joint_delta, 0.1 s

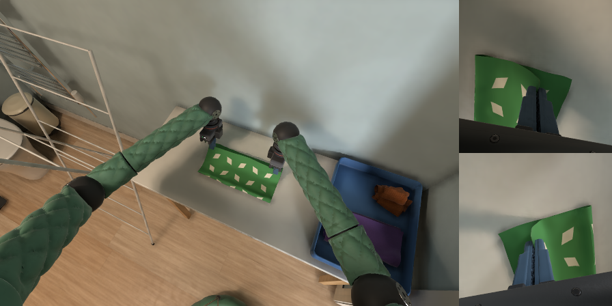R joints 44 12 -57 73 49 -99 -43, 786 27 60, -20 0 -98, -98 0 20, 2. L joints 35 33 -40 80 50 -101 -64, 789 321 60, -20 0 -98, 98 0 -20, 2. Torso joints 932. Base. Camera 368 -44 953, 41 27 -87, 43 -90 -8

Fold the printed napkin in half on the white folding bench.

R508486501457509502481498 L513487493464502494487498 B500500500
